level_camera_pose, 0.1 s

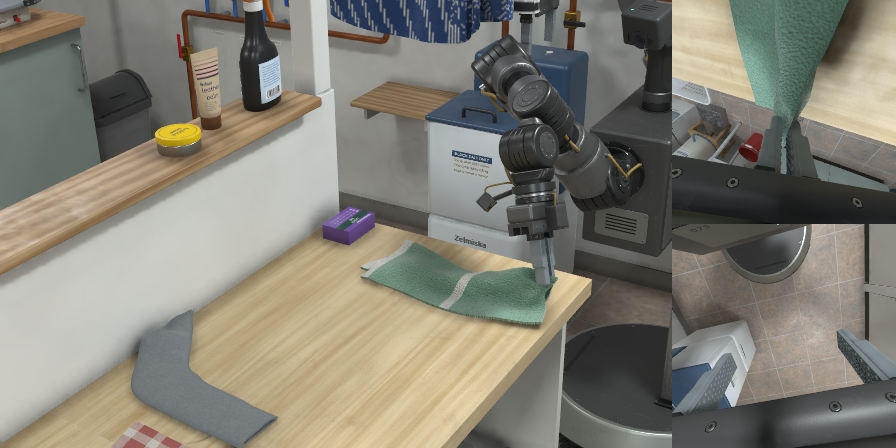R 424 673 2235, 0 100 0, -57 0 -82, 110. L 302 820 1433, 9 90 -44, 65 28 70, 7. Camera 879, -2 44 90, 100 4 0
R606668809500600500443500418110 L575705608509590456565528570007

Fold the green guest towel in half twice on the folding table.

L583709613510592463559525577005
